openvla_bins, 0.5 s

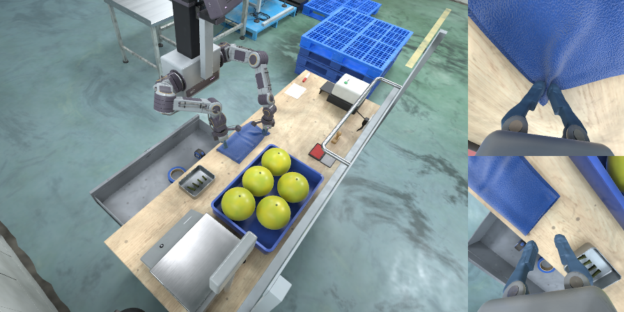R -51 -66 1348, 12 55 82, 36 75 -56, 27. L 183 -143 1592, -8 61 79, -10 -79 61, 4. Base. Camera 2069, 7 -61 -79

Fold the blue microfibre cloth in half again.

128 128 128 128 128 128 96 135 110 105 128 128 128 21 128 128 128
